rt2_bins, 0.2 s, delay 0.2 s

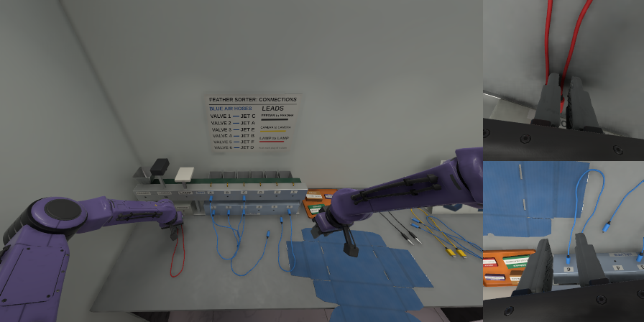R 427 -275 243, 17 3 -99, -18 98 0, 30. L 573 328 26, 23 8 -97, -29 96 1, 14. Base. Head 0 38. Camera 137 0 788, 79 0 -62, 0 -100 0

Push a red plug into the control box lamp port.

0 128 128 128 128 128 128 173 128 128 128 128 128 128 218 128 128 128 128 128
